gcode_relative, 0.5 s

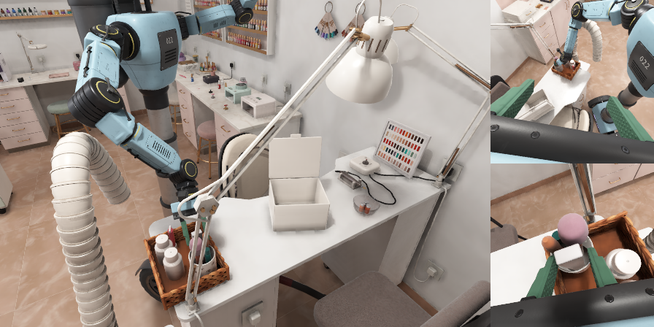R 409 -512 141, 38 -50 -78, -80 -60 0, 46. L 373 112 771, -14 -77 -62, -89 37 -27, 110. Camera 726 -1034 773, -25 81 -53, 96 28 -2

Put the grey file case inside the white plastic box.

T1 G91 G1 X0.1 Y0.1 Z-0.9 A0.0 B0.0 C0.2 S38.7
